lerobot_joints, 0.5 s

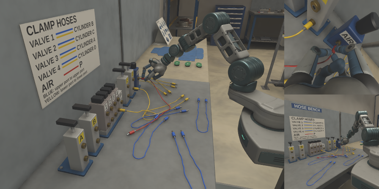R joints 48 -7 39 98 -25 7 63, 680 -371 78, 68 -2 -74, -3 -100 0, 3, tips 0 -12 157, 25 0 159, 0 10 157, 23 0 99. Torso joints 576. Base. Camera 407 831 606, 22 -86 -46, -97 -24 -1
{"j1.pos": 47.8, "j2.pos": -7.1, "j3.pos": 38.8, "j4.pos": 97.8, "j5.pos": -25.3, "j6.pos": 7.1, "j7.pos": 62.8, "grip.pos": 2, "thumb_x.pos": 0.0, "thumb_y.pos": -12.3, "thumb_z.pos": 156.5, "index_x.pos": 25.4, "index_y.pos": 0.0, "index_z.pos": 158.6, "middle_x.pos": 0.0, "middle_y.pos": 9.5, "middle_z.pos": 157.2, "ring_x.pos": 23.4, "ring_y.pos": 0.0, "ring_z.pos": 98.7, "t1.pos": 575.8, "forward.pos": 0.0, "left.pos": 0.0, "turn_left.pos": 0.0}

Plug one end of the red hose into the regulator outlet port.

{"j1.pos": 47.5, "j2.pos": -7.1, "j3.pos": 39.4, "j4.pos": 97.0, "j5.pos": -25.2, "j6.pos": 7.3, "j7.pos": 63.1, "grip.pos": 0, "thumb_x.pos": 0.0, "thumb_y.pos": -5.0, "thumb_z.pos": 152.8, "index_x.pos": 23.6, "index_y.pos": 0.0, "index_z.pos": 158.0, "middle_x.pos": 0.0, "middle_y.pos": -3.0, "middle_z.pos": 150.3, "ring_x.pos": 23.4, "ring_y.pos": 0.0, "ring_z.pos": 99.0, "t1.pos": 575.9, "forward.pos": 0.0, "left.pos": 0.0, "turn_left.pos": 0.0}
